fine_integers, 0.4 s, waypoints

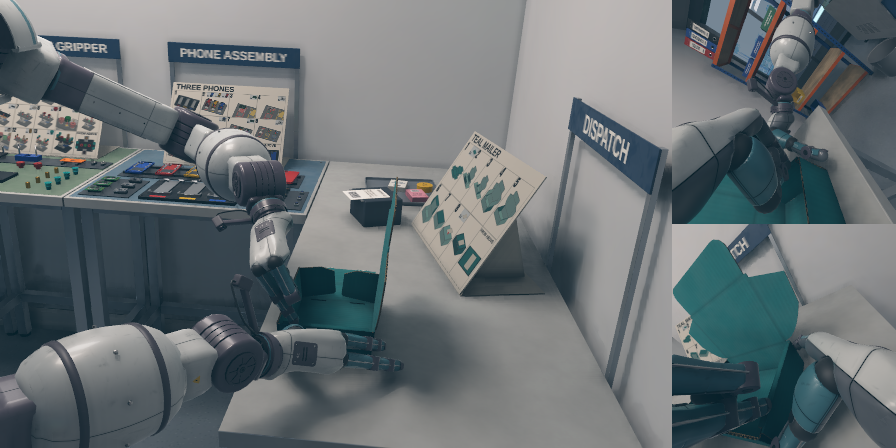R 712 -91 885, 6 87 -49, 99 -11 -7, 119, tips 14 -37 139, 33 159 137, 6 190 126. L 664 -85 940, 44 -23 -87, 3 97 -25, 0, tips 29 -55 100, 25 -63 155, 8 -54 93. Base. Camera 705 -994 1447, 2 93 -36, 100 -1 4
71154,-9120,88512,-16937,-14524,-9110,11900,1370,-3679,13941,3322,15862,13655,616,18978,12581,66445,-8454,93979,-347,26631,-3425,0,2926,-5480,9977,2524,-6307,15459,848,-5410,9276,0,0,0

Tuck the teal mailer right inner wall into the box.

71172,-8759,88865,-17200,-13900,-8757,11900,1368,-3768,13958,3308,15688,13777,618,18932,12607,66560,-8109,92753,-920,26544,-5675,0,2946,-5552,10061,2507,-6909,15587,847,-5379,9353,-4,7,1
